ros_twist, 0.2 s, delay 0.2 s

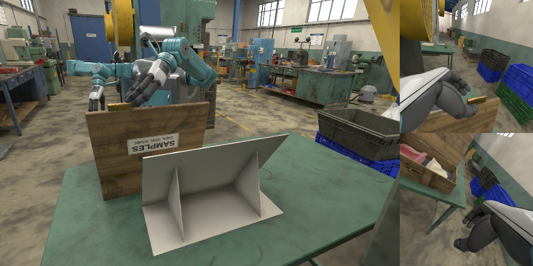R 449 -148 163, 0 1 -100, 96 26 0, 41, tips 15 19 125, 21 74 125, 4 74 125. L 779 332 366, 52 -56 -64, -71 -71 5, 35, tips 16 -22 124, 21 -72 125, 4 -72 125. Base. Camera 1236 710 502, -86 -34 -38, -37 93 2

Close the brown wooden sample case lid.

right_twist: {linear: {x: 0.000, y: 0.000, z: 0.000}, angular: {x: 0.00, y: 0.00, z: 0.00}}
right_gripper: {position: 0.041}
right_thumb: {thumb_x: 0.000, thumb_y: 0.000, thumb_z: 0.000}
right_index: {index_x: 0.000, index_y: 0.000, index_z: 0.000}
right_middle: {middle_x: 0.000, middle_y: 0.000, middle_z: 0.000}
left_twist: {linear: {x: 0.024, y: -0.028, z: -0.027}, angular: {x: 0.00, y: 0.00, z: 0.00}}
left_gripper: {position: 0.021}
left_thumb: {thumb_x: 0.001, thumb_y: -0.051, thumb_z: -0.010}
left_index: {index_x: 0.000, index_y: 0.025, index_z: -0.005}
left_middle: {middle_x: 0.000, middle_y: 0.005, middle_z: -0.005}
cmd_vel: {linear: {x: 0.000, y: 0.000}, angular: {z: 0.00}}
